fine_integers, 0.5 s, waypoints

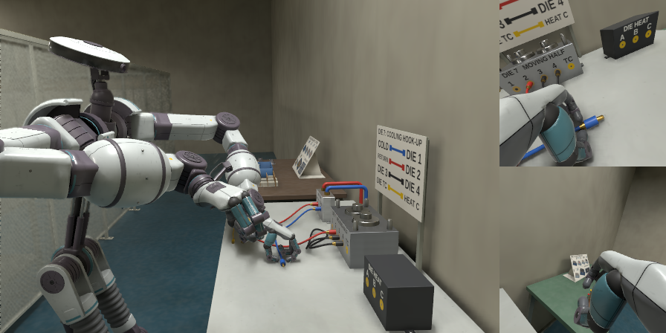R 556 -519 312, 51 -25 -83, 31 -84 44, 9, tips 24 38 134, 26 79 136, 9 54 93. L 656 43 0, 0 -21 -98, -100 -1 1, 10, tips 24 -37 133, 26 -80 136, 9 -55 92. Base. Camera 543 -1280 619, 0 98 -19, 100 -1 -3
55580,-51893,31194,26281,5955,6478,857,2425,3761,13355,2600,7902,13559,888,5416,9254,65617,4269,-23,21181,-20966,2169,1023,2433,-3667,13346,2604,-7990,13558,881,-5470,9249,0,0,0

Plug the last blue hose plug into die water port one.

55594,-51907,31187,26281,5956,6475,854,2446,3729,13269,2571,7934,13564,888,5349,9224,65625,4248,-15,21182,-20968,2170,0,2438,-4294,13348,2700,-7000,13562,878,-5438,9199,-1,-2,-1
